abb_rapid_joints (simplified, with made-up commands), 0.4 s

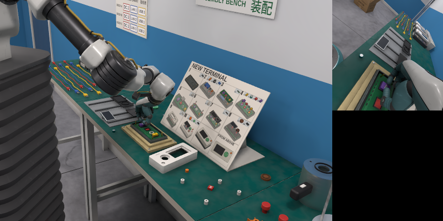R joints -16 50 94 83 -55 -62, 319 -406 36, 0 1 -100, 63 78 0, 3, tips 18 33 106, 18 58 108, 6 43 74, -10 40 66, -22 39 60. Torso joints 458. Base. Camera -791 -803 625, 88 24 -41, 29 -96 5
MoveAbsJ [-16.3,50.5,94.3,82.9,-54.6,-62.2], v10, fine, tool0;
g_MoveTo 2.9;
Set_thumb [17.7,32.6,106.0];
Set_index [18.3,57.7,108.1];
Set_middle [6.5,43.3,74.1];
Set_ring [-10.3,40.1,66.3];
Set_little [-21.7,39.0,59.9];
Set_torso [457.8];
Set_base [0.0,0.0,0.0];

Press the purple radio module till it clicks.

g_MoveTo 0.0;
Set_thumb [17.8,37.7,106.1];
Set_index [19.5,51.3,107.1];
Set_middle [5.7,43.9,74.0];
Set_ring [-10.4,40.1,66.4];
Set_little [-21.3,39.1,59.9];
Set_base [0.1,0.1,0.0];
